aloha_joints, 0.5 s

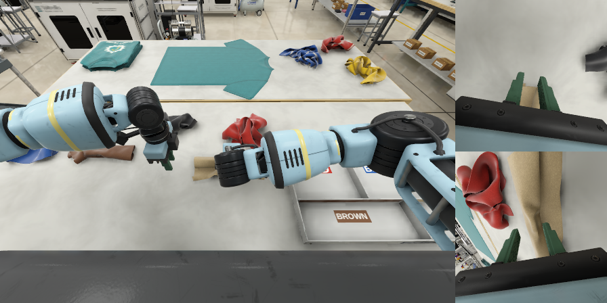R joints 99 15 -104 107 35 -83 13, 498 -11 877, 62 0 -78, -78 0 -62, 42. L joints 102 40 -92 105 82 -85 -24, 473 180 907, 0 0 -100, 100 1 0, 26. Torso joints 453. Base. Head 0 52. Camera 161 0 1361, 62 0 -79, 0 -100 0
[1.785, 0.704, -1.601, 1.834, 1.423, -1.478, -0.423, 0.24, 1.733, 0.260, -1.824, 1.872, 0.611, -1.455, 0.223, 0.38, 0.453, 0.000, 0.000, 0.000, 0.000, 0.908]

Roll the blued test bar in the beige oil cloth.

[1.785, 0.705, -1.601, 1.834, 1.423, -1.478, -0.423, 0.24, 1.766, 0.241, -1.685, 1.621, 1.117, -1.387, -0.119, 0.45, 0.453, 0.000, 0.000, 0.000, -0.001, 0.907]
